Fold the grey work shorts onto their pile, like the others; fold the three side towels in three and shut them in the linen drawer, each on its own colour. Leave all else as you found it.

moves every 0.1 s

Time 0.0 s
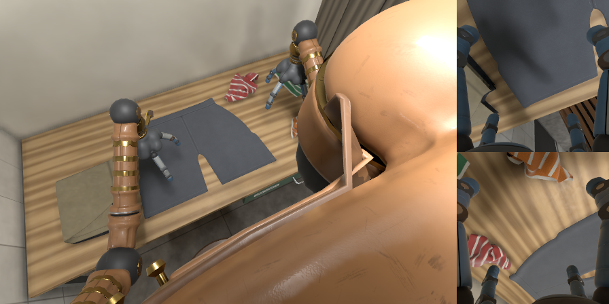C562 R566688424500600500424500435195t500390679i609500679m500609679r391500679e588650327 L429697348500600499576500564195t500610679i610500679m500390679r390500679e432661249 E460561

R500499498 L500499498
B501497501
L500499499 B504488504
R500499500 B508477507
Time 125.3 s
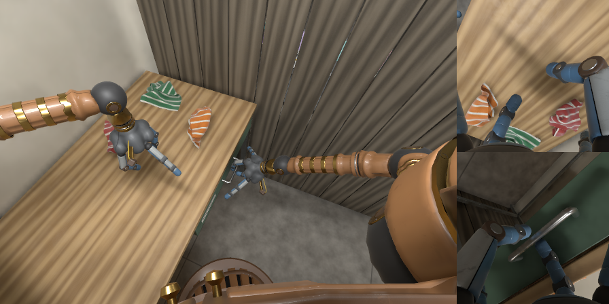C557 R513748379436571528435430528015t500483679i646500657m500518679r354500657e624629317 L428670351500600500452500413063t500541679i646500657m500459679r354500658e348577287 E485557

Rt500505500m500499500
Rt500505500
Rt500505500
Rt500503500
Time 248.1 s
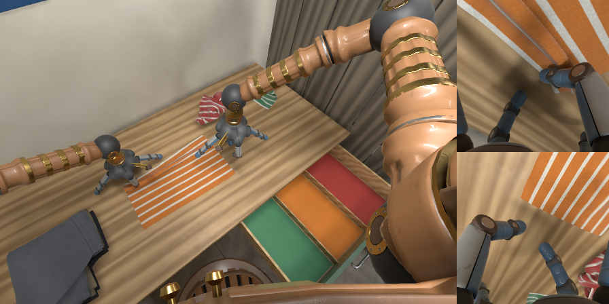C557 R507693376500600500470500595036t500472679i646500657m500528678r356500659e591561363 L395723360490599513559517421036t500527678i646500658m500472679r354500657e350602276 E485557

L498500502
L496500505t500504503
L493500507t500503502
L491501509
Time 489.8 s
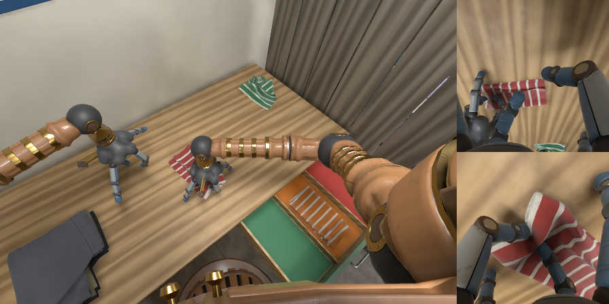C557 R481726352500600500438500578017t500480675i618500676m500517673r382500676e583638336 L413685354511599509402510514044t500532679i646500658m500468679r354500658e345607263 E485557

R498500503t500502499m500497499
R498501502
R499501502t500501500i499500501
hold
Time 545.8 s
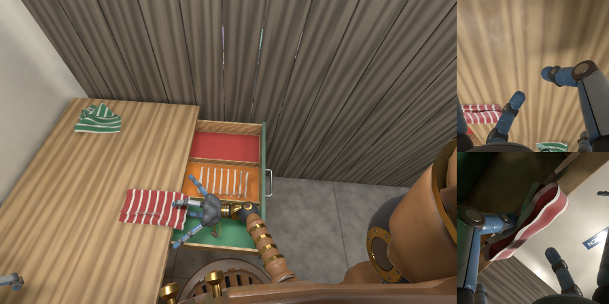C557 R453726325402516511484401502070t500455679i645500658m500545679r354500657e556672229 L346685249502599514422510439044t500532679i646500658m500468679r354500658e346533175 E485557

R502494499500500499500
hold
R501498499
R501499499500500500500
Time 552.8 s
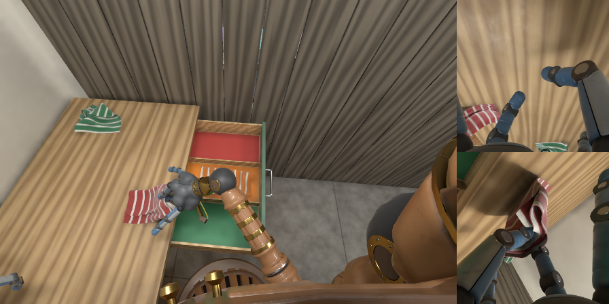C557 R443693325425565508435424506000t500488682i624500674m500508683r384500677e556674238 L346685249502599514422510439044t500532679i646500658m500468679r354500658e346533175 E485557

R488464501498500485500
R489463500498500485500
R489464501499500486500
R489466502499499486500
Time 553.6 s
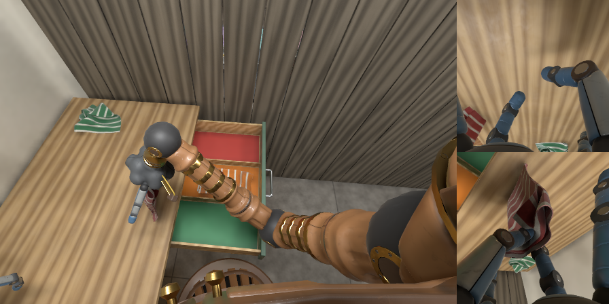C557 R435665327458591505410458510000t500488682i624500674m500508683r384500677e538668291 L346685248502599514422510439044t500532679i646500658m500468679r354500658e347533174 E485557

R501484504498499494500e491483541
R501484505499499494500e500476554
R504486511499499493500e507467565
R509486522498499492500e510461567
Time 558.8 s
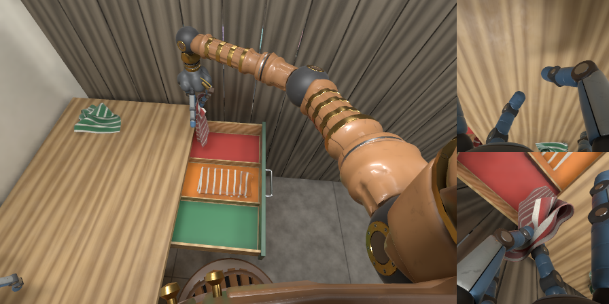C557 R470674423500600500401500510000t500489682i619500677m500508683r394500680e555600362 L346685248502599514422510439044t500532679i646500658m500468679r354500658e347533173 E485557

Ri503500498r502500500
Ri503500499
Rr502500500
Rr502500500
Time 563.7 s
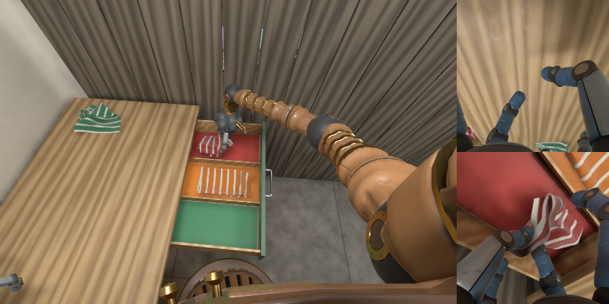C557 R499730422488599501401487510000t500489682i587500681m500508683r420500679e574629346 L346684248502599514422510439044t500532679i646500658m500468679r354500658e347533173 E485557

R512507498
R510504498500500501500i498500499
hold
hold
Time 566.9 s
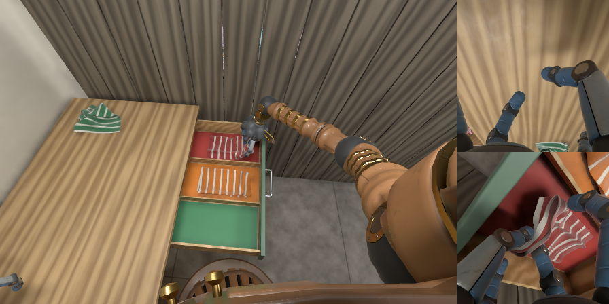C557 R527741419476597503403476510000t500489682i580500679m500508683r420500679e594637333 L345685248502599514422510439044t500532679i646500658m500468679r354500658e346533174 E485557

hold
hold
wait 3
R502501499
R504503498500500499500
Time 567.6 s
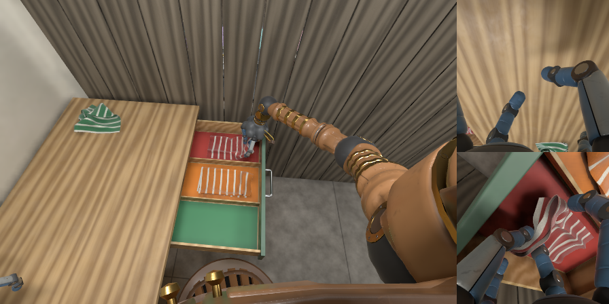C557 R528741419476597503403476510000t500489682i580500679m500508683r420500679e594637333 L345685248502599514422510439044t500532679i646500658m500468679r354500658e346533174 E485557

R504503498500499498500
R504503499
R504504499500500499500
R504504499500500498500
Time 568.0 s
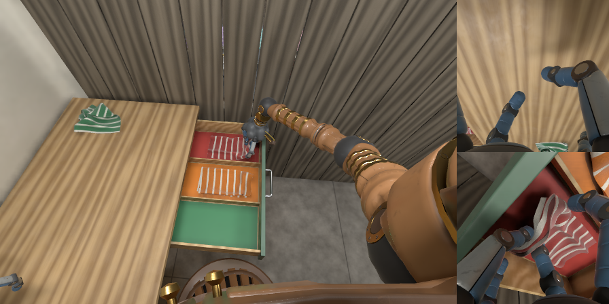C557 R529743419479598502403479509000t500489682i580500679m500508683r420500679e594637333 L345685248502599514422510439044t500532679i646500658m500468679r354500658e346533174 E485557

R503503499
hold
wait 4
Rt500497500m500503501
hold
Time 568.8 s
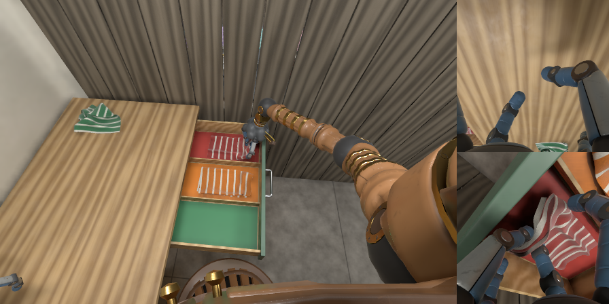C557 R530744419480598502403480509000t500488682i580500679m500508683r420500679e593637333 L345685248502599514422510439044t500532679i646500658m500468679r354500658e346533174 E485557

Rt500497500
Rt500497500
Rt500497500m500503501
Rt500497500
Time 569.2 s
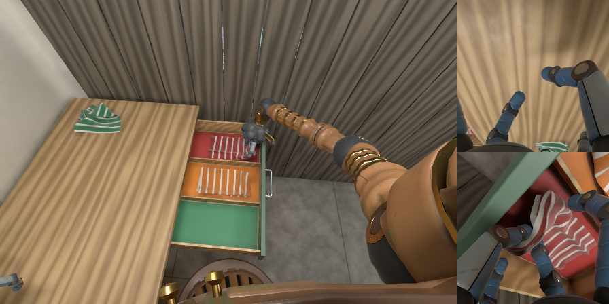C557 R530744419480598502402480509003t500484682i580500679m500506682r420500679e593637333 L345685248502599514422510439044t500532679i646500658m500468679r354500658e346533174 E485557

Rm500503501
R502500499t500498499
Rt500498499m500503501
hold
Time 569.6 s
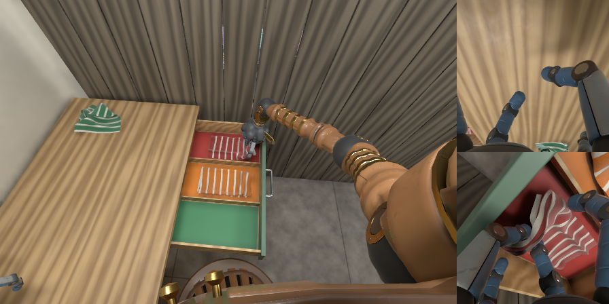C557 R529744419480598502402480509002t500483680i580500679m500505681r420500679e593637334 L345685248502599514422510439044t500532679i646500658m500468679r354500658e346533174 E485557

Rt500498499m500503501
Rt500498499
Rm500503502
Rt500498499
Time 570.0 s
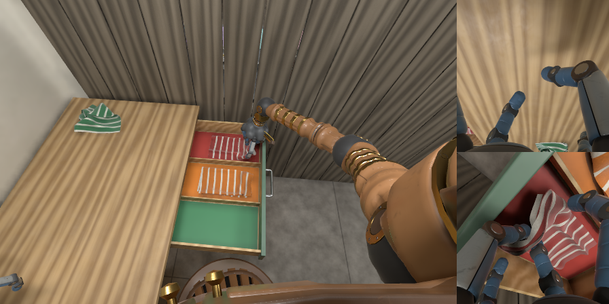C557 R529743419481598502402481509002t500482679i580500679m500504681r420500679e593636334 L346685248502599514422510439044t500532679i646500658m500468679r354500658e347533174 E485557

R504500499t500498499
R504497499t500498499m500503501
R505493499t500498499m500503501
R505487499t500496500
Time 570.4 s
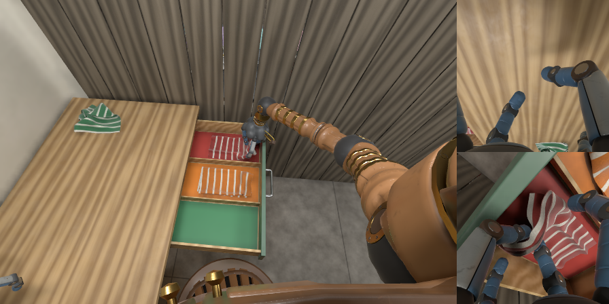C557 R530742419481598502402481509007t500482677i580500679m500509683r420500679e595636333 L346685248502599514422510439044t500532679i646500658m500468679r354500658e346533174 E485557

R503482499t500494502m500503501
R501480499t500496502m500503501
R500481499
R500483498t500501501m500503501e507493503
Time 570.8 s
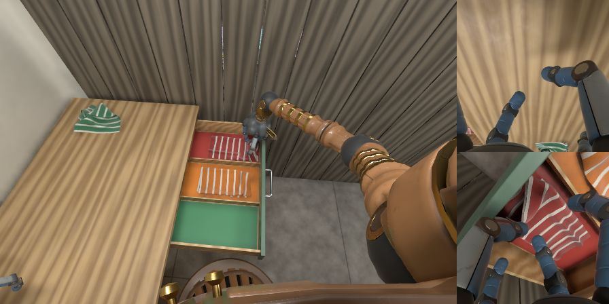C557 R530734419480598503402480509015t500477679i580500679m500512684r420500679e599635332 L345685248502599514422510439044t500532679i646500658m500468679r354500658e346533174 E485557

R501484498t500501500m500503501
R501502500500500500500
Rm500503501
Rm500503501
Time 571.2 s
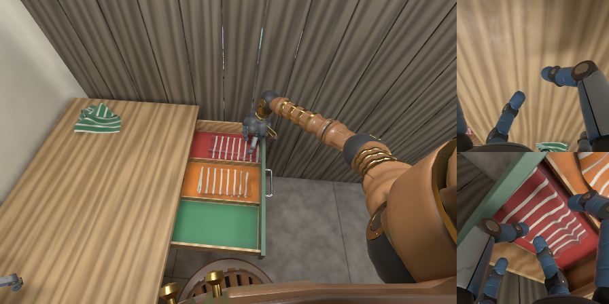C557 R530733419480598502402480509017t500478679i580500679m500515685r420500679e599634333 L345684248502599514422510439044t500532679i646500658m500468679r354500658e346533174 E485557

hold
Rm500503500
R501498499m500503500
R501490499499501501500
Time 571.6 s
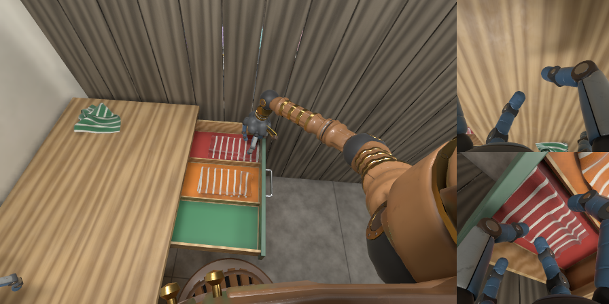C557 R530732419480598503402480509020t500478679i580500679m500518685r420500679e600634333 L345685248502599514422510439044t500532679i646500658m500468679r354500658e346533174 E485557

R501481500m500503500
R500470499498502502500m500503500
R498462497496503504500
R499461495493505505500m500503500
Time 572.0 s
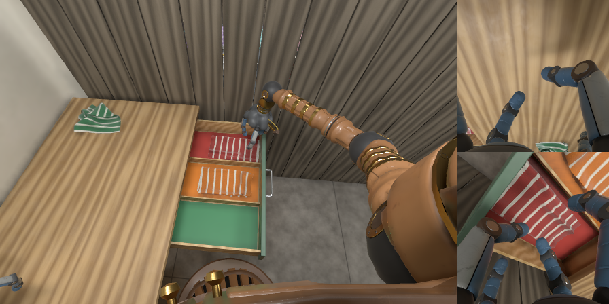C557 R530720418477597500404477513023t500478679i580500679m500521685r420500679e604631333 L345685248502599514422510439044t500532679i646500658m500468679r354500658e346533174 E485557

R498464493491507507500m500503500
R499468492490508509500e507494501
R500471491489509509500m500503500
R501473489489509509500m500503500
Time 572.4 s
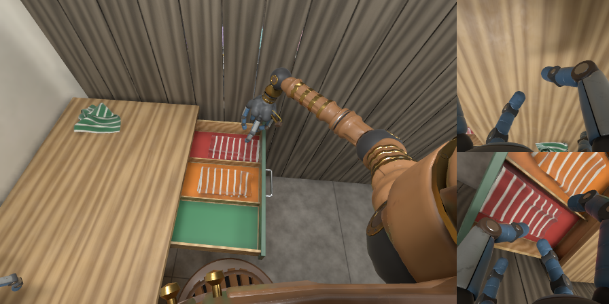C557 R528705415465593490409469529026t500478679i580500679m500524685r420500679e607629332 L345684248502599514422510439044t500532679i646500658m500468679r354500658e346533174 E485557

R500475486488509510500
R500477485488509510500m500503500
R500480484489509510500m500503500
R500483484489509510500
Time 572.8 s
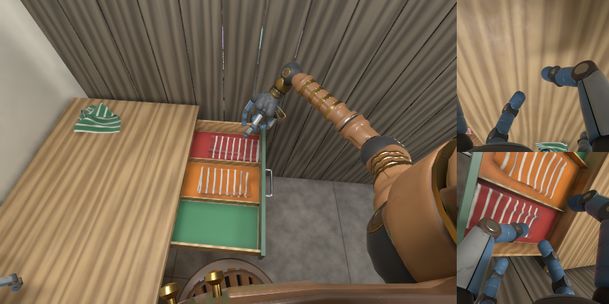C557 R527695408450585482420463547029t500478679i580500679m500527685r420500679e610632328 L345684248502599514422510439044t500532679i646500658m500468679r354500658e346533174 E485557

R500483484488509510500m500503500e504507489
R500484483488509510500m500503500e505508488
R500484483489509510500
R500485483489509510500m500503500
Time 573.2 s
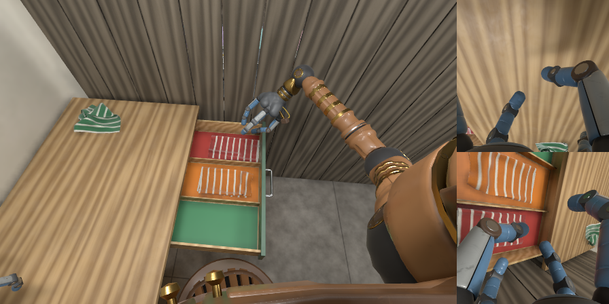C557 R526687401436573477434462564033t500478679i580500679m500530685r420500679e613637321 L345684248502599514422510439044t500532679i646500658m500468679r354500658e346533174 E485557

R500485484489509510500m500503500
R500486484489509510500
R500486483489509509500m500503500
R500488482488509509500m500503500
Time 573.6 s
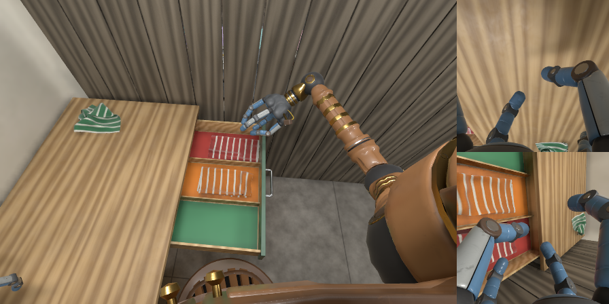C557 R526680394423559476450466579036t500478679i580500679m500533685r420500679e613644311 L345684248502599514422510439044t500532679i646500658m500468679r354500658e346533174 E485557

R500489482489509510500
R500489482489509510500m500503500e496516474
R501489481489509510500m500503500e496516473
R500490480489509510500
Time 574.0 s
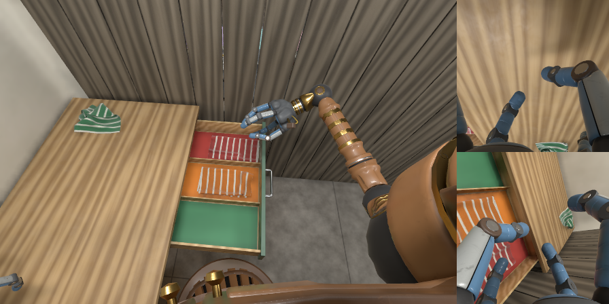C557 R525675386412543480467474591039t500478679i580500679m500537685r420500679e612652299 L345685248502599514422510439044t500532679i646500658m500468679r354500658e346533174 E485557

R500490480489508510500m500503499
R501490479489508509500
R501491478489509509500m500503499
R499493478489509510500
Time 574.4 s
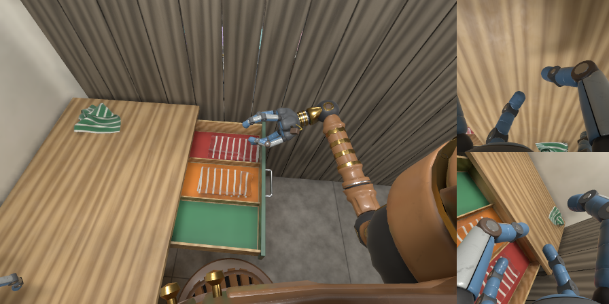C557 R524670377405527488484487598042t500478679i580500679m500539684r420500679e604662283 L345685248502599514422510439044t500532679i646500658m500468679r354500658e346533174 E485557

R498494480490508510500m500503499
R498495483492506508500e474515473
R499497488494504505500m500503499
R501499494496502503500m500503499
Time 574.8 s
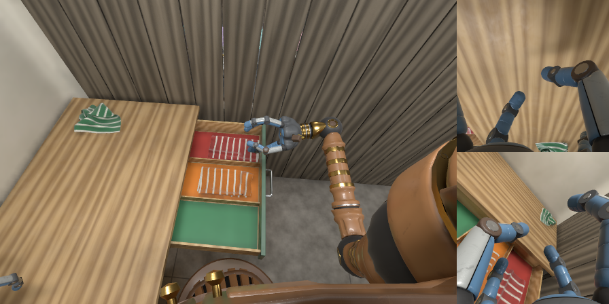C557 R523667371401515497496498600044t500478679i580500679m500542683r420500679e592670270 L345685248502599514422510439044t500532679i646500658m500468679r354500658e346533175 E485557

hold
Rm500503499
Rm500503499
hold
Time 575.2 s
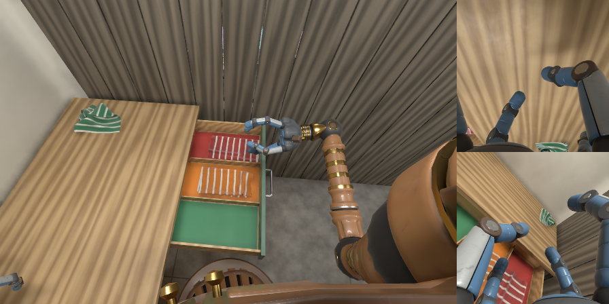C557 R523667370401514497497500600048t500478679i580500679m500545681r420500679e591670269 L345685248502599514421510439044t500532679i646500658m500468679r354500658e346533174 E485557

Rm500502499
B500500497
Rm500500499 B500500486
Rm500499499 B500500470
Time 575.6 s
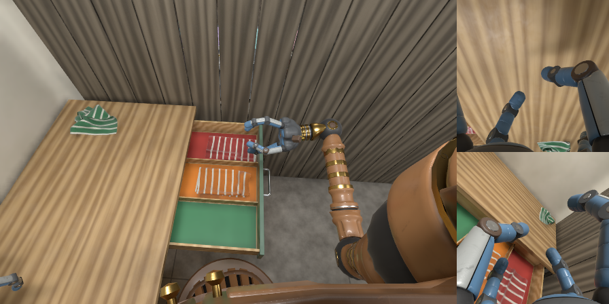C557 R523667370401514496496500600049t500478679i580500679m500547680r420500679e591670271 L345685248502599514422510439044t500532679i646500658m500468679r354500658e347533173 E485557

Rm500498499 B500500455
B500500445
B500500438
B500500435
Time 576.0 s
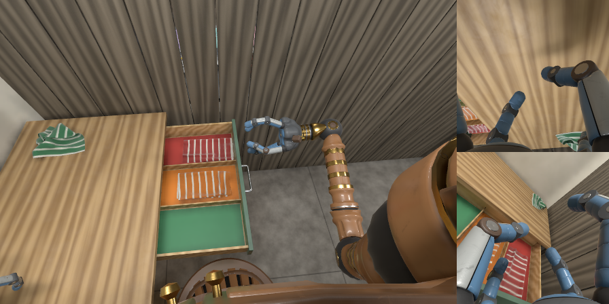C557 R524667370401514496496500600048t500478679i580500679m500545679r420500679e590670272 L345685248502599514422510439044t500532679i646500658m500468679r354500658e347533170 E485557

R501499498 B500500436
B500500442
B500500453
B500500467
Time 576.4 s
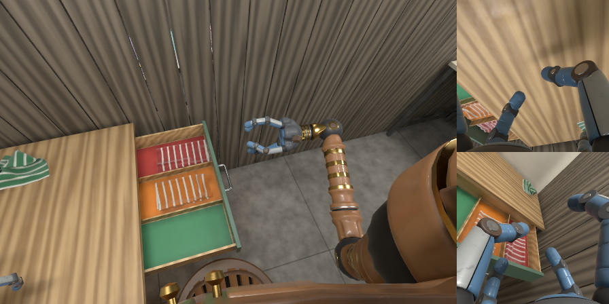C557 R523667370401514497496500600048t500478679i580500679m500545679r420500679e590670270 L345685248502599514422510439044t500532679i646500658m500468679r354500658e346533172 E485557

B500500483
hold
hold
hold
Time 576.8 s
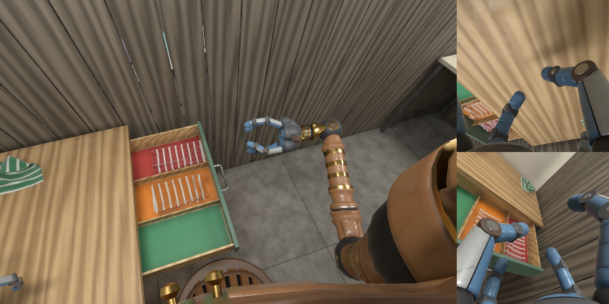C557 R523667370401514496496500600048t500478679i580500679m500545679r420500679e591670269 L345685248502599514422510439044t500532679i646500658m500468679r354500658e346533175 E485557

hold
hold
R501502499 L501501499
R501508499e500509500 L501508499e500509501
R501516499e501518501 L501516499e500517501
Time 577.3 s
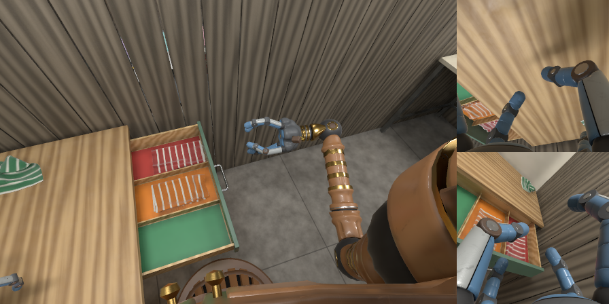C557 R523668370401514496496500600048t500478679i580500679m500545679r420500679e591670269 L345685248502599514421510439044t500532679i646500658m500468679r354500658e346534174 E485557

R501522499e500522501 L502522500e499523501
R502525499e499521500 L501525500e498526500
R502524500e499520500 L501523499e499525500
R501520500e500520501 L501519499e500520500
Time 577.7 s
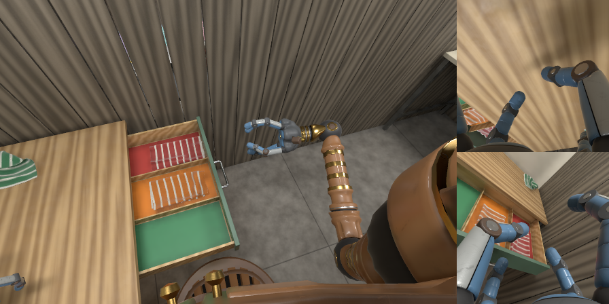C557 R523669370401514496496500600048t500478679i580500679m500545679r420500679e590670269 L345687248502599514421510439044t500532679i646500658m500468679r354500658e345535174 E485557

R501520499e500520500 L501518499e500520500
R501519499e501520500 L501518499e500520500
R501514499e502519501 L501514499e501515501
R501507499e503513501 L501506499e501507502
